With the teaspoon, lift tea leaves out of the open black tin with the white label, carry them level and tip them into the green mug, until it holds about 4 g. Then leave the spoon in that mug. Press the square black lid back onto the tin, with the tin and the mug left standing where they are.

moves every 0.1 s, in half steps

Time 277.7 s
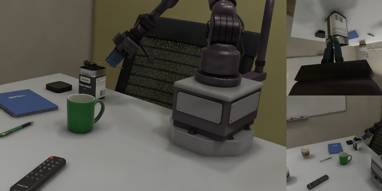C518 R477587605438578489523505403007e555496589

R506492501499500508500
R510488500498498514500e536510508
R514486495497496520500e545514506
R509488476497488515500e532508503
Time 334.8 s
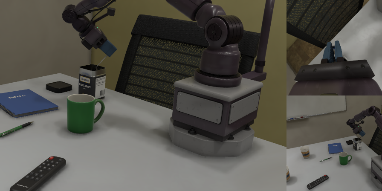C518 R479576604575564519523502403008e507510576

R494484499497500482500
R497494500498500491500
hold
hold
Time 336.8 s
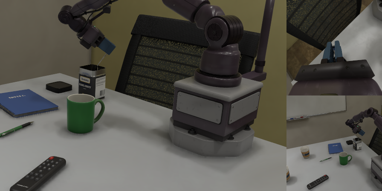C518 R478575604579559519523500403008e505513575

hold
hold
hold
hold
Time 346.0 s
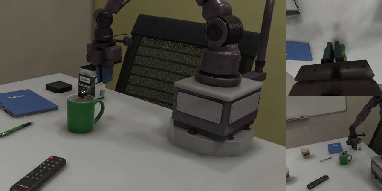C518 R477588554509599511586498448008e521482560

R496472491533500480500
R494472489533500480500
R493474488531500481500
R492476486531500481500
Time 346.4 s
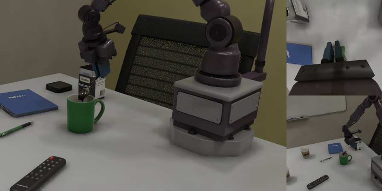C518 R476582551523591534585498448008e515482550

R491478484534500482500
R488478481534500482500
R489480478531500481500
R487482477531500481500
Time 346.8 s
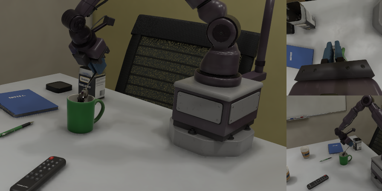C518 R474577547535576555585499447008e507486542

R487484477533500480500
R486486475533500480500
R483490475531500481500
R485492474529500483500
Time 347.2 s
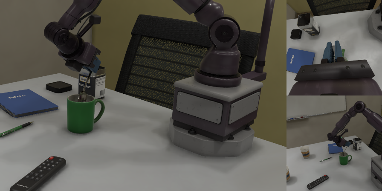C518 R470574542545555571585499447008e498494534

R487494477528500484500
R489496483520500490500
R494500489512500493500
R498500494
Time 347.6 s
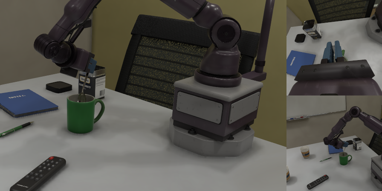C518 R468574538548541577585500447008e493501527

R499500498
R498500501500500500500
hold
R500500500
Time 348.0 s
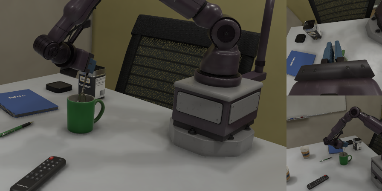C518 R468574538548541577585500447008e492501527

hold
hold
R502488503498500501500
R503472508495500504500e516474518
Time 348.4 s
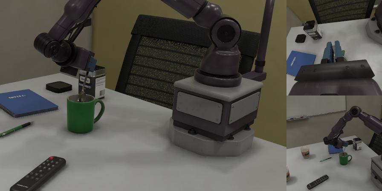C518 R469572539548542577585500447008e493500527

R507446512489500506500
R511428522486502508500
R514432548484512509500
R517448575489524508500
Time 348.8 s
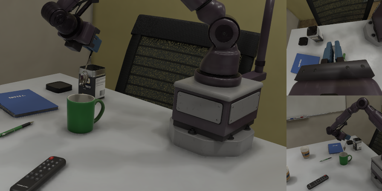C518 R471558547549553569582500442008e502489534

R517474592493532508500
R518494599496534505500
R516502601496536505500
R515504602496536505500
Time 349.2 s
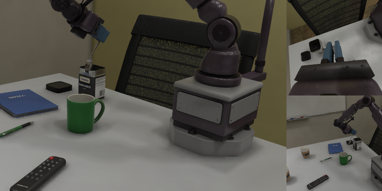C518 R475557568563558552563501423008e507486544

R513504600496536505500
R514504598498536504500
R514504598498536504500
R513506596496536505500
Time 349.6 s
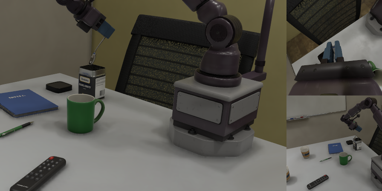C518 R478558589573561532540500408008e506491555

R510508593496534505500
R507518585497530502500
R501540554499520498500
R497562522502510496500
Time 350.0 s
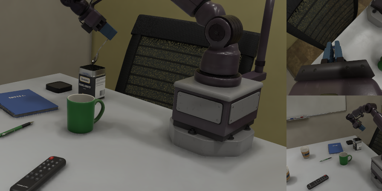C518 R479564604577562516521498402008e504502565

R494570505504502495500
R494566499502500496500
R493554498
R493542498
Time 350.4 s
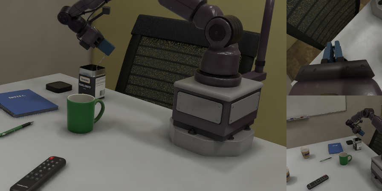C518 R478577604579560516520499402008e499511567

R493534498
R492532499500500503500e497520510
R492528499497500510500
R493522498497500515500
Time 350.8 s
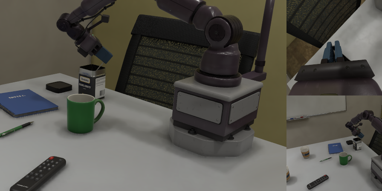C518 R476583604576563515521499402008e499516569

R496516498496500518500
R499514498494500522500
R506512501492498529500
R512508503492498536500
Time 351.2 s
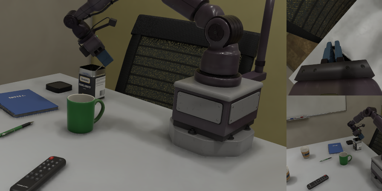C518 R477586604563577513522499402008e503510571

R515506506491500537500
R514504505491502537500
R514504505491500537500
R512504503491500534500
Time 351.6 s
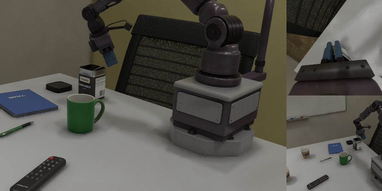C518 R480588605539592507522498402008e514499574

R512506503491500534500
R512506503490500533500
R517504502487502530500
R521502504486502528500
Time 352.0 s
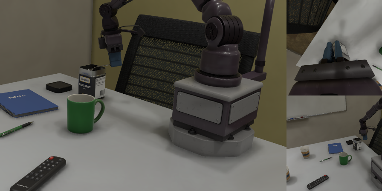C518 R483589606516599499521496402008e525493577

R521502504487502530500
R517502502493502530500
R512504503501500532500
R505504504507498535500
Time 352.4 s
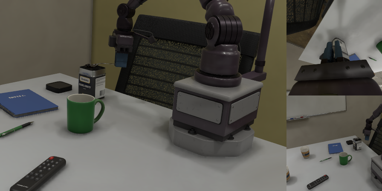C518 R486589606492600497522498402008e536490580

R501508502502498536500
R498510501497498535500
R496514501489498536500
R493514498487498535500
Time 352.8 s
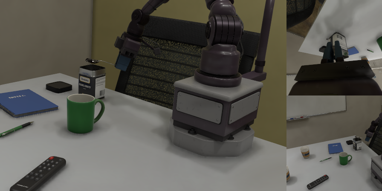C518 R486592607466594493523501403008e548492585

R492512496486500531500
R492508496488500524500
R494504499
R498502501498500504500
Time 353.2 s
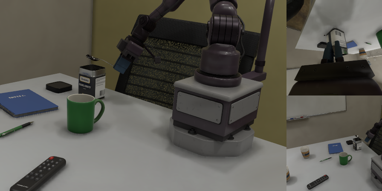C518 R484593606453587487524498403008e558500592

hold
hold
hold
R506496501503500490500
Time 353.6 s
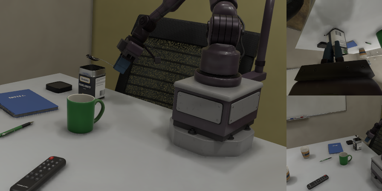C518 R484593606454587486523497403008e558500592

R510492500504500479500
R513486500505500471500
R514484502506500465500
R512482503508500464500
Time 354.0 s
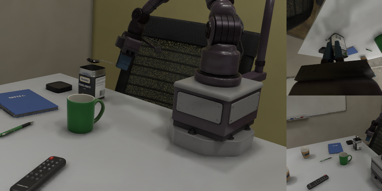C518 R487590606475596490523496403008e549492586

R508480501509500463500
R503480500509500463500
R500480500509500463500
R497482500509500463500
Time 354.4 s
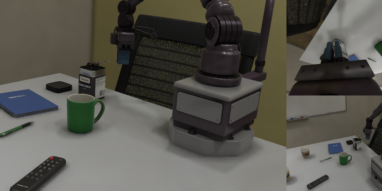C518 R488586606502600497522497402008e536488579

R494482499508500464500
R493484498507500470500
R493488498505500476500
R497496500503500488500
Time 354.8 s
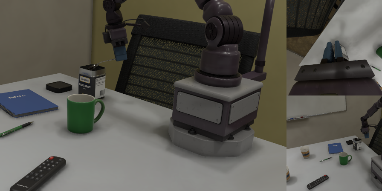C518 R487583606523597502521497402008e527489575

R500500500502500496500
hold
hold
hold
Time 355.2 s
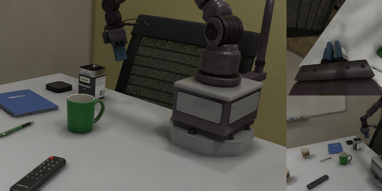C518 R487583606524597502521497402008e526490575

hold
R501502502498500504500e512500509
R503504500496500511500
R506508501496500521500
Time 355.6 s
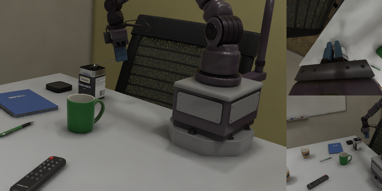C518 R487584606518598500521496402008e529489576

R506512501495500529500
R504516502491500534500
R504518502491500537500
R502516503491498537500
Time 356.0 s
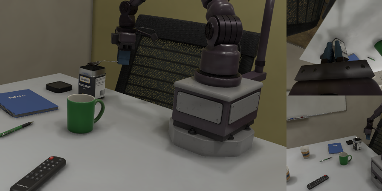C518 R488587606492600495522497403008e538488579

R501512502491496537500
R497508500489494536500
R496504495491492534500
R495504481494488525500
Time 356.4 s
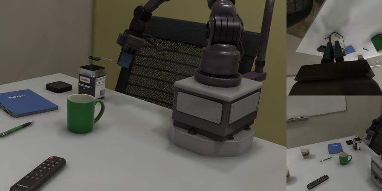C518 R488589606468594487528497404008e551492586

R495504464495482514500
R494504449498476504500
R494504439500474500500
R492504436500474500500
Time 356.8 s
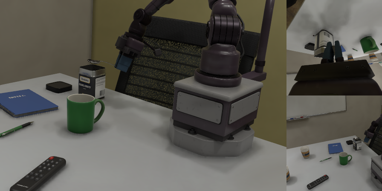C518 R486590594467593480545497411008e554493586

R490506434499472498500
R489506433499472498500
R488504434500472500500
R486504432500472500500
